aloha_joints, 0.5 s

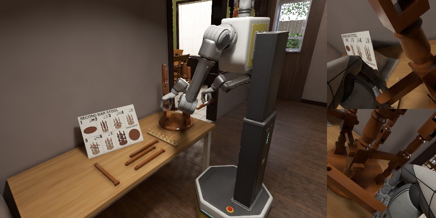R joints 2 43 -67 122 -19 -70 77, 371 -171 820, 0 0 -100, 100 5 0, 14, tips 16 33 134, 24 64 135, 7 64 135, -11 63 131. L joints 15 16 -51 98 -16 -99 96, 524 150 829, 1 1 -100, -71 -71 -1, 14, tips 16 -33 133, 26 -64 135, 7 -63 135, -11 -63 130. Torso joints 872. Base. Camera -434 1142 1411, 65 -65 -39, -72 -70 -4
[0.256, 0.285, -0.885, 1.704, -0.282, -1.719, 1.679, 0.14, 0.016, -0.033, 0.133, 0.026, -0.064, 0.135, 0.007, -0.063, 0.135, -0.011, -0.063, 0.130, 0.028, 0.758, -1.165, 2.129, -0.335, -1.218, 1.343, 0.14, 0.016, 0.033, 0.134, 0.024, 0.064, 0.135, 0.007, 0.064, 0.135, -0.011, 0.063, 0.131, 0.872, 0.000, 0.000, 0.000]

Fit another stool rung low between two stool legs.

[0.280, 0.262, -0.883, 1.672, -0.278, -1.718, 1.678, 0.00, 0.010, -0.060, 0.123, 0.023, -0.050, 0.130, 0.006, -0.056, 0.132, -0.011, -0.060, 0.129, 0.028, 0.759, -1.165, 2.129, -0.334, -1.218, 1.343, 0.01, 0.014, 0.061, 0.123, 0.022, 0.047, 0.129, 0.006, 0.058, 0.132, -0.011, 0.058, 0.129, 0.872, 0.000, 0.000, 0.000]
